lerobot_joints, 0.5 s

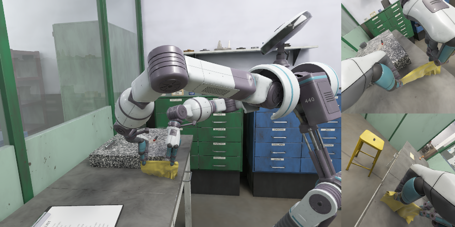R joints 98 -11 -91 88 91 -57 -43, 402 453 936, 11 12 -99, -69 72 1, 0, tips 21 47 154, 26 66 156, 9 56 79. L joints 28 106 -35 106 144 -38 -69, 506 549 934, -6 -6 -100, -68 73 0, 0, tips 22 -45 154, 25 -64 155, 9 -56 79. Torso joints 473. Camera -533 1104 1401, 80 -56 -19, -58 -81 -4
{"right_j1.pos": 98.1, "right_j2.pos": -11.1, "right_j3.pos": -90.6, "right_j4.pos": 88.0, "right_j5.pos": 91.3, "right_j6.pos": -56.7, "right_j7.pos": -42.5, "right_grip.pos": 0, "right_thumb_x.pos": 21.3, "right_thumb_y.pos": 47.3, "right_thumb_z.pos": 153.7, "right_index_x.pos": 25.8, "right_index_y.pos": 66.1, "right_index_z.pos": 155.5, "right_middle_x.pos": 8.7, "right_middle_y.pos": 55.5, "right_middle_z.pos": 78.7, "left_j1.pos": 28.1, "left_j2.pos": 106.0, "left_j3.pos": -35.2, "left_j4.pos": 106.1, "left_j5.pos": 143.8, "left_j6.pos": -37.8, "left_j7.pos": -69.1, "left_grip.pos": 0, "left_thumb_x.pos": 21.7, "left_thumb_y.pos": -45.5, "left_thumb_z.pos": 154.0, "left_index_x.pos": 25.0, "left_index_y.pos": -64.3, "left_index_z.pos": 154.9, "left_middle_x.pos": 8.5, "left_middle_y.pos": -56.0, "left_middle_z.pos": 78.9, "t1.pos": 472.8}

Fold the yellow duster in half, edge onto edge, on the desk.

{"right_j1.pos": 92.6, "right_j2.pos": -17.4, "right_j3.pos": -92.5, "right_j4.pos": 83.4, "right_j5.pos": 84.9, "right_j6.pos": -55.7, "right_j7.pos": -40.5, "right_grip.pos": 0, "right_thumb_x.pos": 22.2, "right_thumb_y.pos": 61.3, "right_thumb_z.pos": 149.5, "right_index_x.pos": 26.9, "right_index_y.pos": 51.0, "right_index_z.pos": 150.0, "right_middle_x.pos": 8.7, "right_middle_y.pos": 55.3, "right_middle_z.pos": 78.9, "left_j1.pos": 37.2, "left_j2.pos": 105.5, "left_j3.pos": -50.6, "left_j4.pos": 102.6, "left_j5.pos": 149.4, "left_j6.pos": -38.8, "left_j7.pos": -81.1, "left_grip.pos": 0, "left_thumb_x.pos": 22.8, "left_thumb_y.pos": -62.2, "left_thumb_z.pos": 148.7, "left_index_x.pos": 27.8, "left_index_y.pos": -51.8, "left_index_z.pos": 150.4, "left_middle_x.pos": 8.5, "left_middle_y.pos": -56.1, "left_middle_z.pos": 78.9, "t1.pos": 472.5}
